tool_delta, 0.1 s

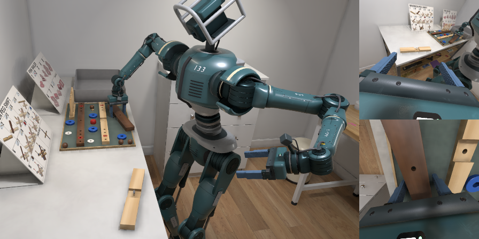R -296 774 1571, 0 100 0, -87 0 -50, 66. L 248 494 736, -86 37 36, 39 0 92, 110. Base. Camera 796, 4 44 90, 100 -10 0

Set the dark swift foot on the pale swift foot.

R500499500500500500460 L500500500 B500500500
